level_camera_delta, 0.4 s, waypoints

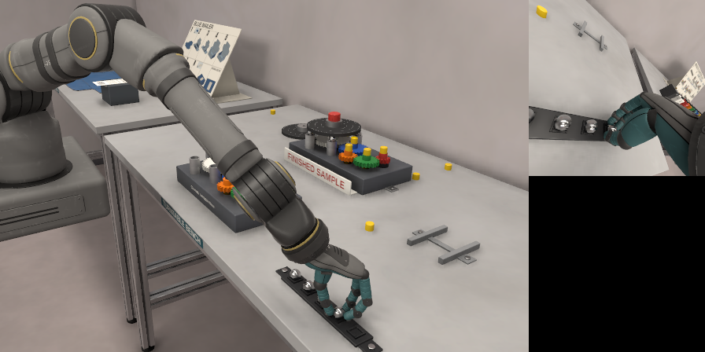R 107 437 540, 0 100 0, 100 0 -3, 11, tips 12 26 104, 19 49 106, 3 51 105. Base. Camera 457, 0 40 92, 100 0 0

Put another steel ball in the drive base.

R500477501500500500489t501509498i499493498m500497499 B500500500
